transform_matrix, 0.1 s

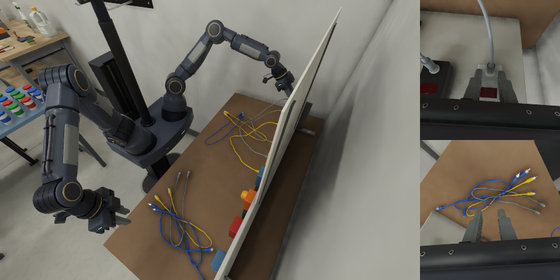R 383 -456 1055, 17 23 -96, -80 60 0, 25. L 654 439 1021, 65 -2 -76, 2 100 0, 25. Base. Camera 753 -469 1652, -39 53 -76, 85 53 -6
right matrix: -0.572 -0.803 0.167 0.383 -0.769 0.596 0.230 -0.456 -0.284 0.003 -0.959 1.055; gripper: 0.025
left matrix: -0.763 0.021 0.646 0.654 0.014 1.000 -0.016 0.439 -0.646 -0.003 -0.763 1.021; gripper: 0.025
base: 0.000 0.000 0.000

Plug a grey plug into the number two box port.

right matrix: -0.654 -0.733 0.188 0.386 -0.704 0.681 0.202 -0.452 -0.276 -0.001 -0.961 1.044; gripper: 0.016
left matrix: -0.764 0.025 0.645 0.624 0.017 1.000 -0.019 0.439 -0.645 -0.003 -0.764 1.039
